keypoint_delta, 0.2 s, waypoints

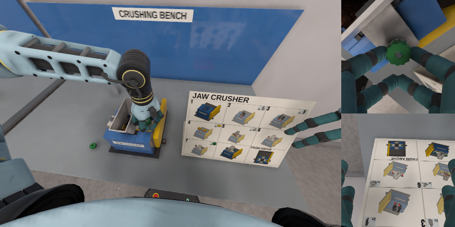R 387 272 123, 0 100 0, -100 0 9, 112, tips 19 -66 131, 19 66 131, -19 66 131, -19 -66 131. L -77 361 227, 0 100 0, 73 0 69, 22, tips 18 19 130, 19 -19 131, -19 -5 125, -19 5 125. Camera 543, 0 80 61, 100 0 0

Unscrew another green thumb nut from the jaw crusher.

R500500500t500500500i500500500m500500500r500500500 L501499501488501491512501509t500472486i500541474m500523485r500477485
